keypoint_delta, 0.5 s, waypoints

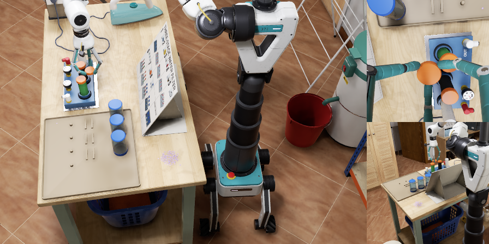R -379 1367 1359, 1 100 0, -90 1 43, 37, tips 0 -21 199, 21 13 199, -24 15 199. Base. Camera 2414, 1 78 62, 100 -1 0

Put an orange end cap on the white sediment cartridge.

R433505650475501495522500509t500509498i487493496m513493496 B500500500
